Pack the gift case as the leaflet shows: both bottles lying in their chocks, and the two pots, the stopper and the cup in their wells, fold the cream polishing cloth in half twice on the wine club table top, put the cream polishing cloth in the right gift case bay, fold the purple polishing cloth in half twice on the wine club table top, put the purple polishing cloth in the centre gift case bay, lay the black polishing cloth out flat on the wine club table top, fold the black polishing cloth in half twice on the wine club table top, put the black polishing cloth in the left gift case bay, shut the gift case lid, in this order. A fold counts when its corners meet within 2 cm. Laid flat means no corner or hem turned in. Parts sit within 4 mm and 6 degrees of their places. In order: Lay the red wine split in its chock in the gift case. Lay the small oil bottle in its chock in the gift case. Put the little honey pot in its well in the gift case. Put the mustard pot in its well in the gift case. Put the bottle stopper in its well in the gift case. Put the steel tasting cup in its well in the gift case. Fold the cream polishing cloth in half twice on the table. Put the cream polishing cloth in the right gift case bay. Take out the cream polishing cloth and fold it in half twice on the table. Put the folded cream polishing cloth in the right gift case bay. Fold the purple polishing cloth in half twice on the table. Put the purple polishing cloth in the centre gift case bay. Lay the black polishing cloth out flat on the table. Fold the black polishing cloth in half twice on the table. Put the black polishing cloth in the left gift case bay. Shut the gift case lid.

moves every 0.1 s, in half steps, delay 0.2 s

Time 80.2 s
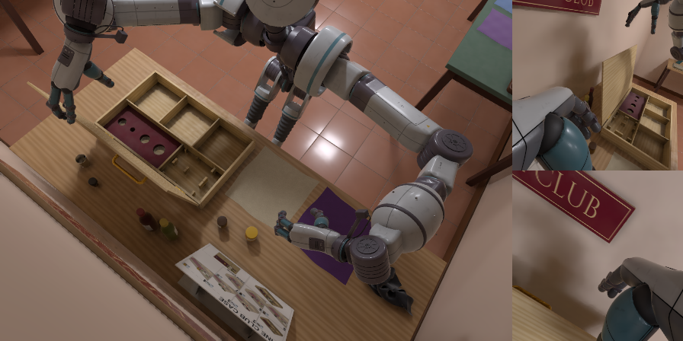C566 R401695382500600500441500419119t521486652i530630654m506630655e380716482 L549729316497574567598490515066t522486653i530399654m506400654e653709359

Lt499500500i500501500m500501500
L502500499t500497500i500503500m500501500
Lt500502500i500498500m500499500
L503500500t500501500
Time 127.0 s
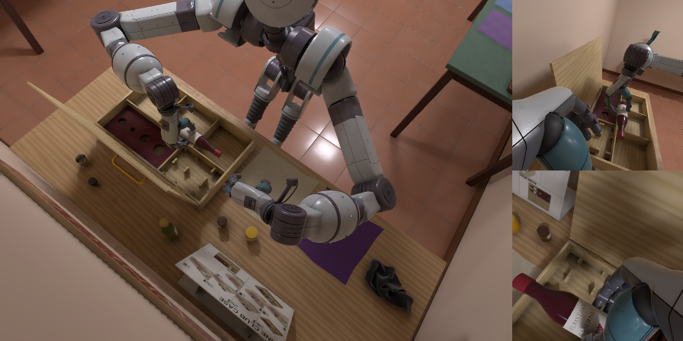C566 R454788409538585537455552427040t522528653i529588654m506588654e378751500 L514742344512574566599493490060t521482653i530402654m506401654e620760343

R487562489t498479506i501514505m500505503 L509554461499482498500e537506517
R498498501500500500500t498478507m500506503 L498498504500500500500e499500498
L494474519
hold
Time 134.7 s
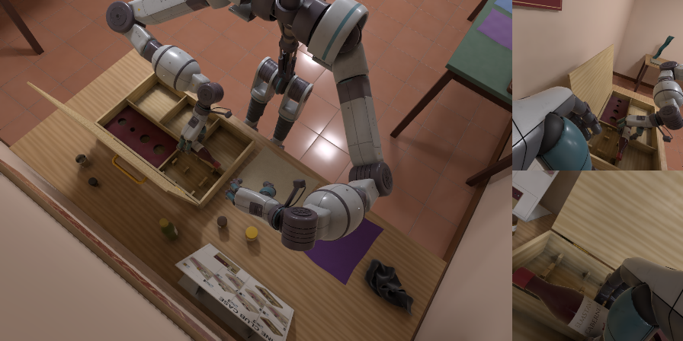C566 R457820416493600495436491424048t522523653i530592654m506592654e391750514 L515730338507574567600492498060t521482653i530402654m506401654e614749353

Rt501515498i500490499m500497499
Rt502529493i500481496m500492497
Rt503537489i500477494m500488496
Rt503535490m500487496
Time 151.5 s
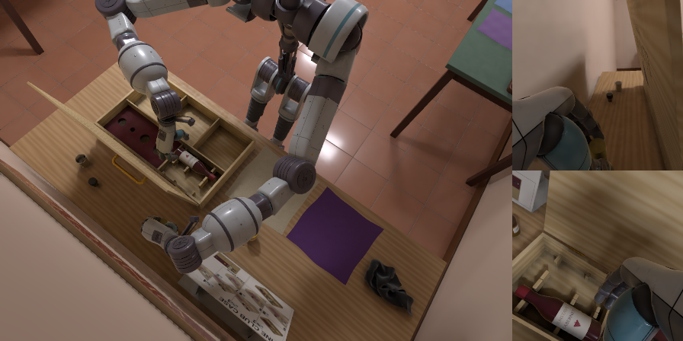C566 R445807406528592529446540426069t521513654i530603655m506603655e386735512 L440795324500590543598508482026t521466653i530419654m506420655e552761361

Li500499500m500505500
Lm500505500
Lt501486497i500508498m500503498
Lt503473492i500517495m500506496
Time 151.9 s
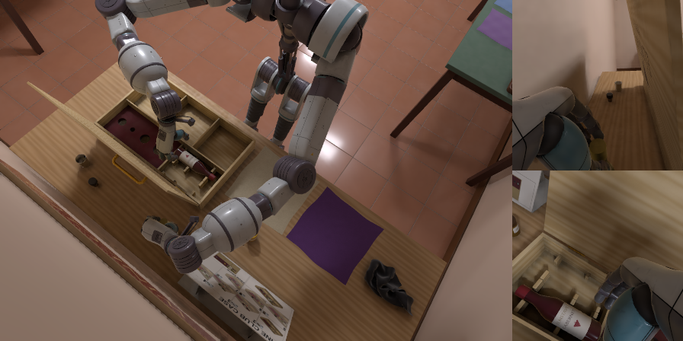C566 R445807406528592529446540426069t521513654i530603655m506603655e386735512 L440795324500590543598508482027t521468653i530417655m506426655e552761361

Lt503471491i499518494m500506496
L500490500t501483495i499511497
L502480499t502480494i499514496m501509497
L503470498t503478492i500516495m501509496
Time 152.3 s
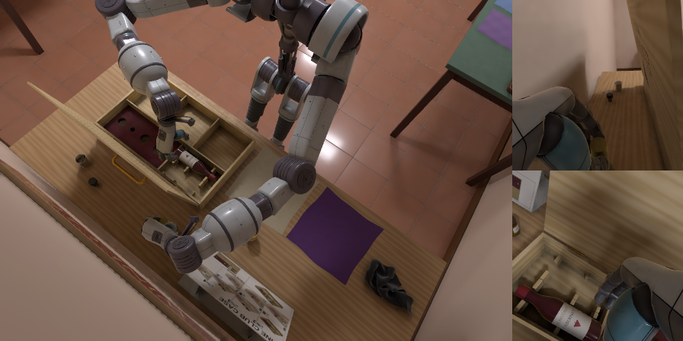C566 R445807406528592529446540426069t521513654i530603655m506603655e386735512 L440795324500590543598508482017t522461652i530421654m505426653e552761361

L505464496t503474491i500518494m501510496
L506460498499500498500t504470489i500520493m501511495
L506462498t504469488i499521492
L506470498t504467487i499522492m501513494
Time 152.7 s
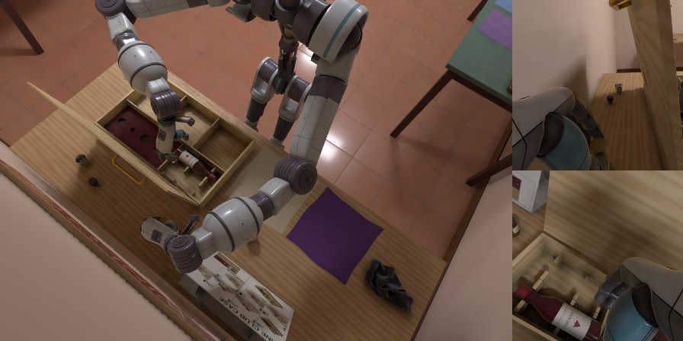C566 R445807406528592528446540426069t521513654i530603655m506603655e386735512 L441789323500590543598508482017t521461652i530422654m506427654e553759360

L503482498m501514494
L502490499
hold
hold
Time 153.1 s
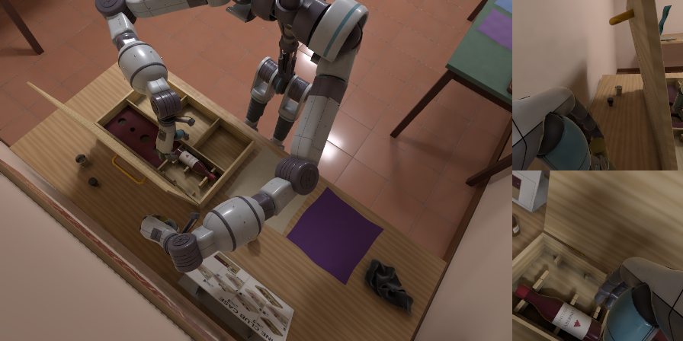C566 R445807406528592529446540426069t521513654i530603655m506603655e386735512 L442784323501591543598507482017t521461652i529422654m506427654e554757359

hold
hold
hold
R498486497i500501500m500501500 L511484495
R494472492t500499500i500502500m500502500e496482495 L522470489
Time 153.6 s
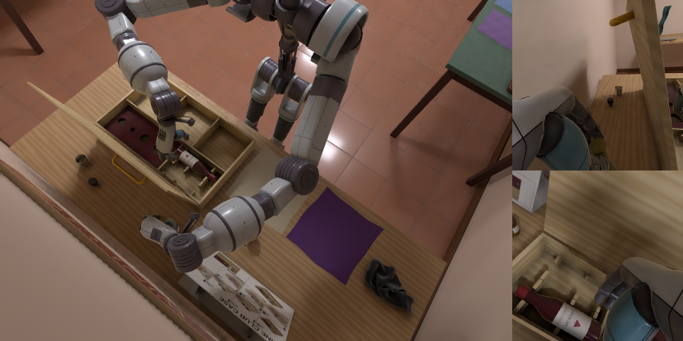C566 R445807406528592529446540426069t521513654i530603655m506603655e386735512 L442784323501590543598507482016t521461652i529422654m506427654e554757359

R492454489t500498500e495474494 L531454482
R492448486e496474491 L535450480501500502500
R492448486500500500500t500498500i500502500m500502500e496478491 L539450479
R492454489497500500500e496480495 L540450481
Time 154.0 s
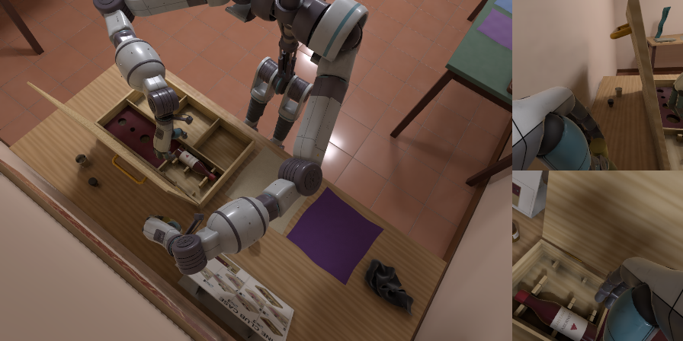C566 R443800405528592528446539426072t521512654i530604655m506604655e386732511 L446778320501591542598508482016t521461652i529422654m506427655e556755357

R495464494491504494500i500501500 L544452485
R499474496483508490500 L547452493
R502482499479512488500 L549448496
R506484501477512489500 L552448500e542486487
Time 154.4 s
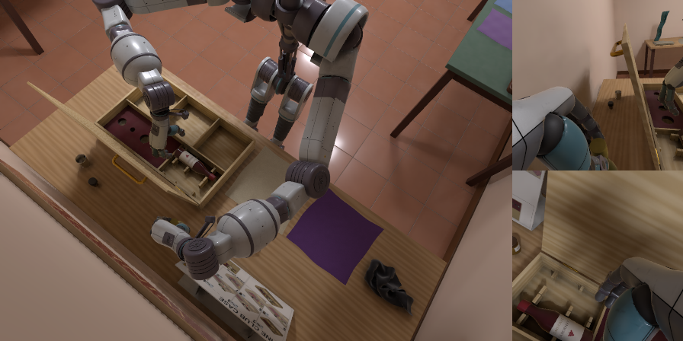C566 R442792402531592524446538425075t521511654i530606655m506606655e385728511 L455769317500590543598508482016t521461652i529422654m506427655e562753354

R506486501477512489500 L553452501
R507488500478510486500 L552456504
R506490498478510486500 L548460512502496499500
R504488499476512488500 L544462523502490499500
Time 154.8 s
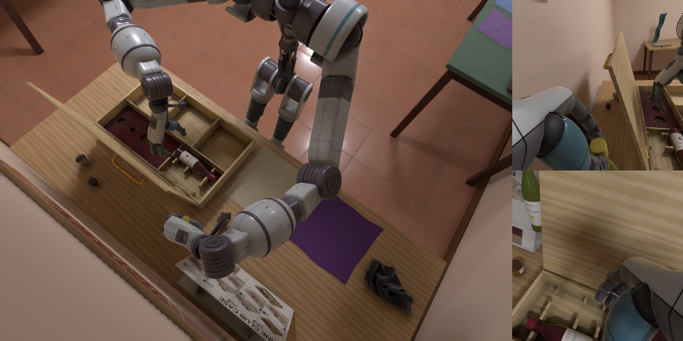C566 R443788401539592507442530424075t521510654i530606655m506606655e384729520 L466759317500591542598508483016t521461652i529422654m506427655e571751352

R506488501476512488500 L539464536503484500500
R507490500478512486500 L536464546503480500500
R507490500479510488500 L535466551500480500500
R507490500479510488500t500499500i500501500 L535466551500480500500
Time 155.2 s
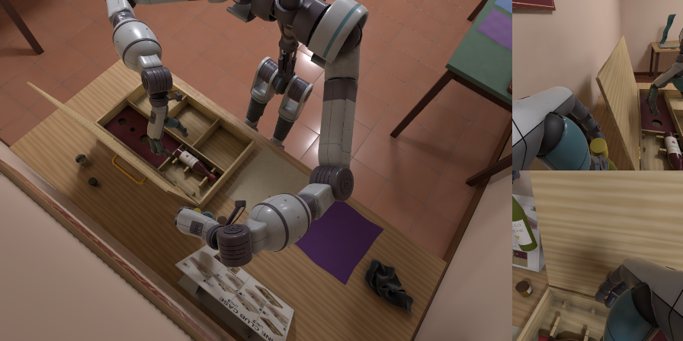C566 R445786400547588489439523425075t521510654i530606655m506606655e385732530 L474752322497590543599508491016t521461652i529422654m506427655e582753351

R507490500476512488500 L535468551503480500500
R506490498476512488500 L538468552503478500500t505467488
R506492501478512486500 L535468551503480500500
R506490498478512486500 L531468549501480502500e560498508
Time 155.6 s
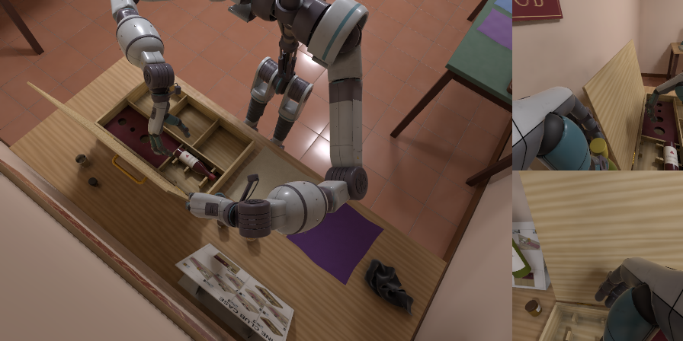C566 R446783399552580472434517426076t521510654i530606655m506606655e386734538 L481745333490590541599508506016t521461652i529422654m506427655e596757353

R506492498477512489500 L517476544502476499500
R507490500477510489500 L503482542502472499500
R507490500476510488500e511516529 L488488538503472500500
R504492499478512486500m500501500 L479492535501472502500
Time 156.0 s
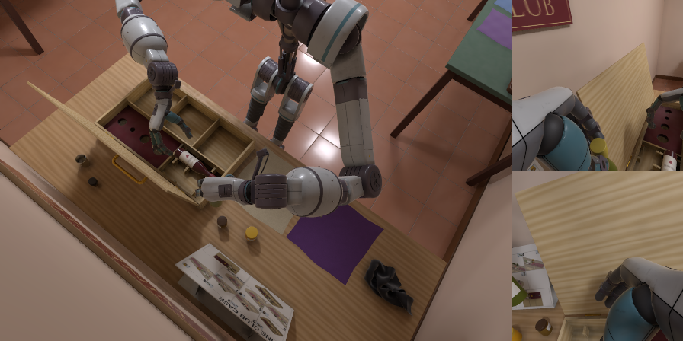C566 R448781398556570456430511430076t521510654i530606655m506606655e388737545 L486740342483590539597508523016t521461653i529422654m506427655e608757355

R506490498478512486500 L476492532500470500500
R506492498476512488500 L476494535500470500500
R508492497476512488500 L479494535501470502500
R509492499477512489500 L480494537501470502500
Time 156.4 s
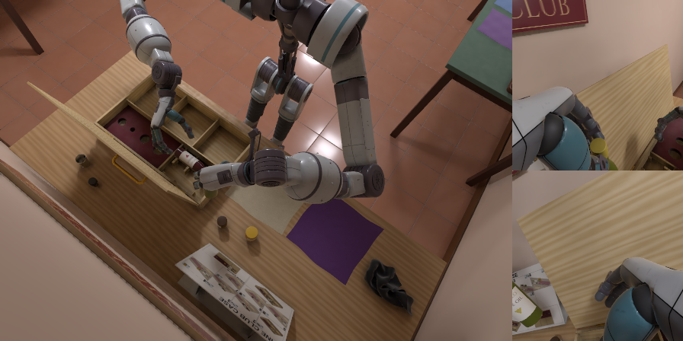C566 R449778397557557441425507434077t521510654i530606655m506607655e390741551 L481739349476590535590508543016t521461653i529422654m506427655e611758356

R509492499477510489500 L479496535500470500500
R508494497476512488500 L477496536499470498500
R508494497478512486500 L477498536500470500500
R508494497478512486500e531560512 L478498538500470500500
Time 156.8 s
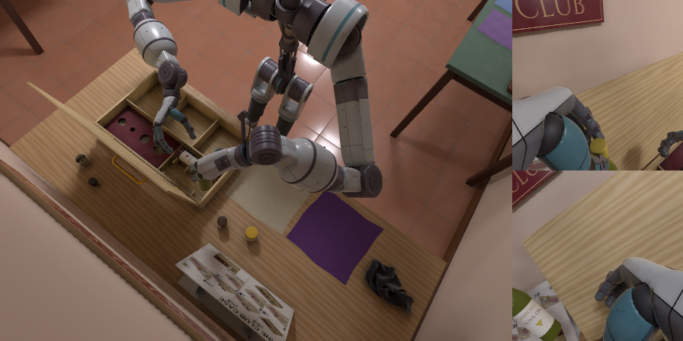C566 R451776396556543429421503439077t521510654i530606655m506607655e394750555 L477738356468590530579508561016t521461653i529422654m506427655e609759356

R509492496476512488500e537564513 L480496537500470500500
R511492495476512488500e552584514 L477494536499470498500
R509490496476512488500e569600517 L477492536498470501500
R506494495478512486500e583612516 L477496536500470500500
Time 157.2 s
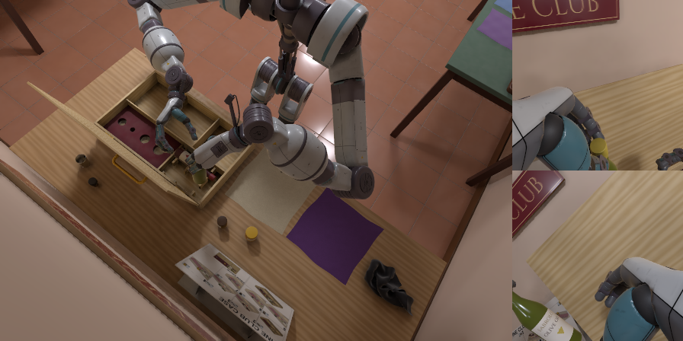C566 R452773394553526419416501445077t521510654i530606655m506607655e401762557 L472738363462590522564508577016t521461653i529422654m506427655e602760355

R508494494476512488500e598616513 L479494535499470498500
R508492494477512489500e607614508 L479492535499470498500
R508496497483510490500e598594506 L481494529499476498500
R506498498488506494500e576568502 L488498521500484500500
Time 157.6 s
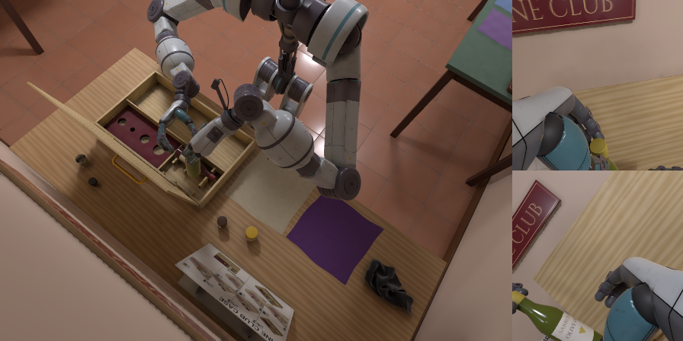C566 R454771393548508413413500452077t521510654i530606655m506607655e416782560 L467737370458590513545508589017t521461653i529422654m506427655e590760355

R503496498493504497500 L494496509
hold
hold
hold
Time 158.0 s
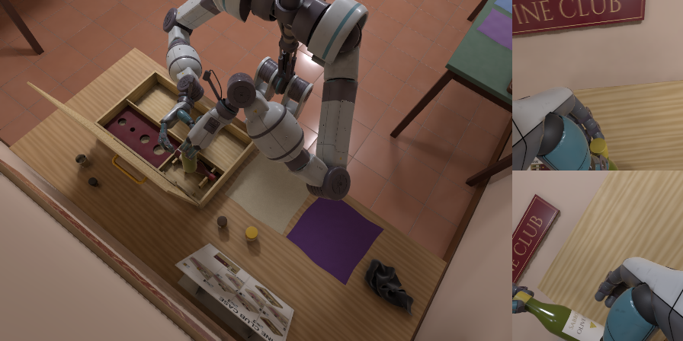C566 R454770393545500411411500455077t521510654i530606655m506607655e430796561 L464737374457590509536508593016t521461653i529422654m506427655e581760355

R505500486
R512500472i500499500m500498500 L501496502
R518502457500500503500t500502500m500499500
R520504449501502504500t501508500i500494500m500497500e505522442
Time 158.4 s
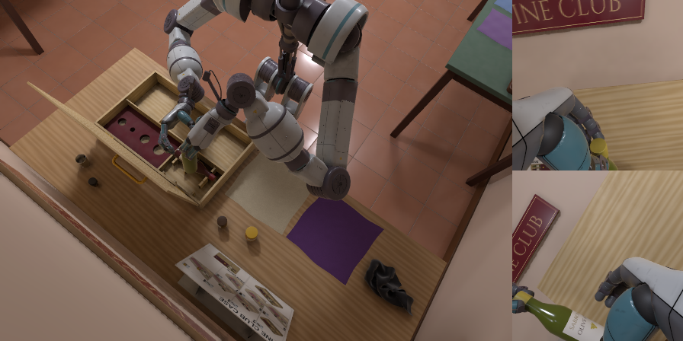C566 R455770391545500411411500455077t521510654i530606655m506607655e431797560 L464737374457590509536508593016t521461653i529422654m506427655e581760355

R522502445500502507500t500502500i500498500e505522435
R521500448t500503500i500497500m500497500e504518438
R518502460501500504500t500498500i500501500m500499500
R512498472
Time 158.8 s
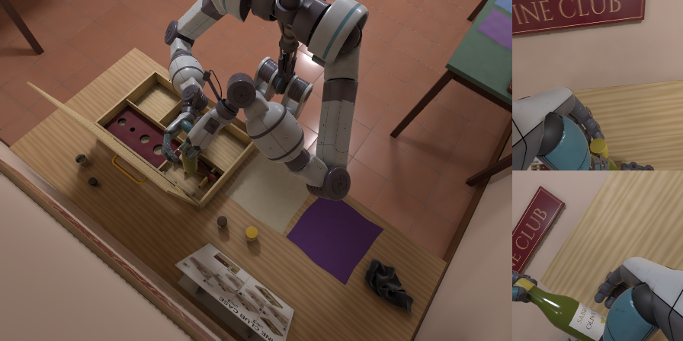C566 R459770380544501410410496456069t522514654i530603655m506604655e433802548 L465737373457590509536508593016t521461653i529422654m506427655e581760355

R505500486
hold
hold
hold
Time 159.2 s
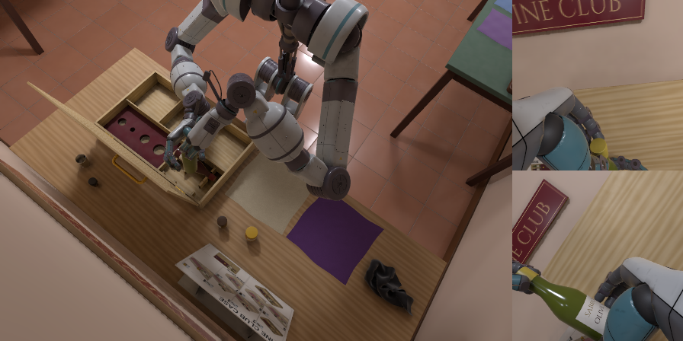C566 R461770375544502410410495456070t521513654i530603655m506603655e434804541 L465737374457590509537508593016t521461653i529422654m506427655e581760355

Rt500502500i500497500m500496500
Rt500504500i500495500m500495500
Rm500495500
Rt500504500i500495500m500495500
Rt500504500i500496500
hold
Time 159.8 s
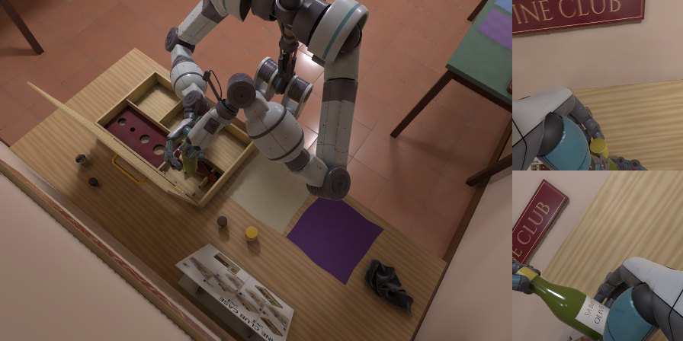C566 R461770375544502410410495456063t522515654i530599655m506599655e433804541 L465737374457590509537508593016t521461653i529422654m506427655e581760355

Rt500500499i500499500
Rt500505499i500496499m500498499 Lt506468487m500514492
Rt500501500i500498500m500498500
Rt500504500i500495500m500495500
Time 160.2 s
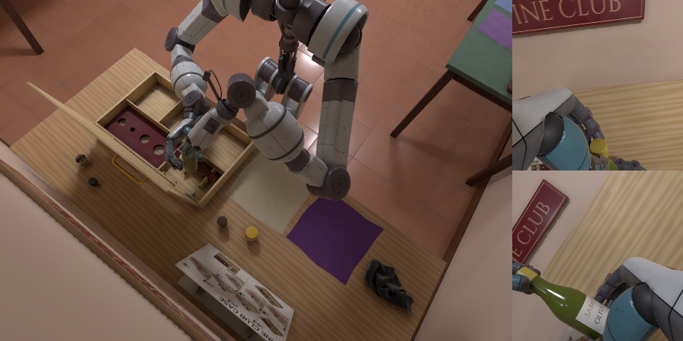C566 R461770375544502410410495456056t522519654i530596655m506596655e433804541 L465737374457590509537508593016t521461653i529422654m506427655e581760355

Rt500499500i500496500m500495500
Ri500495500m500495500 Lt504468487i500523491m502512494
Ri500495500m500495500 Lm502510496
Ri500495500m500495500
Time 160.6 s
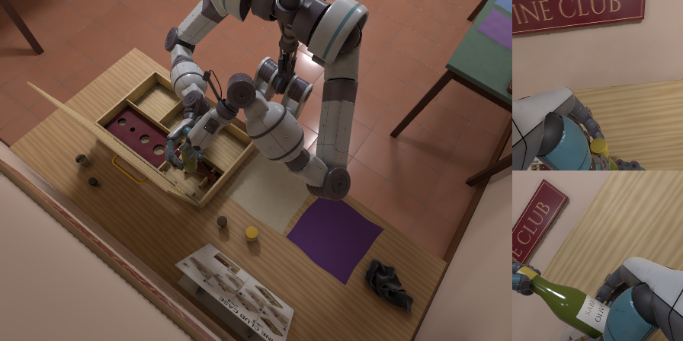C566 R461770375544502410410495456049t522522653i530591655m506591655e433804541 L465737374457590509537508593015t523461653i529421654m505430653e581760355

Ri500495500m500495500
Ri500501500m500495500
Rt500504500i500498500m500499500
Rt501517498i500490498m500496498
